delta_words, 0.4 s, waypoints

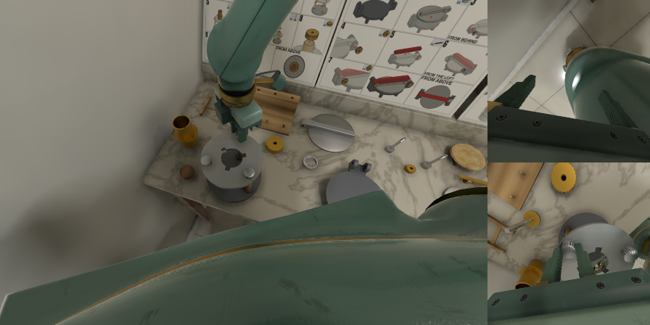R -12 382 269, 0 100 0, 53 0 -85, 24. L -240 882 -72, 0 100 0, 97 0 26, 110. Base. Head -15 64. Camera 1351, 0 90 44, 100 0 0

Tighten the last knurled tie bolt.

R tipaway 0 open 15 L away 1 B500500500 E500500
